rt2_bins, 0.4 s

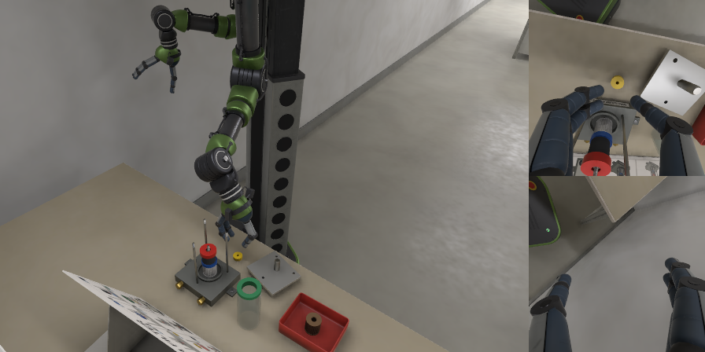R 270 -220 273, 52 0 -85, 85 0 52, 126, tips 0 -75 146, 12 74 147, -12 74 147. L 190 484 85, 0 0 -100, -57 82 0, 37, tips 0 28 145, 12 -26 146, -12 -26 146. Base. Camera 442 1222 882, -33 -73 -59, -92 38 4

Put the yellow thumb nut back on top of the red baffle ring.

0 128 128 128 128 128 128 0 128 128 128 128 128 128 128 128 128 128 128 115 128 128 128 180 128 128 128 128 128 128 128 128 128 128 128 128
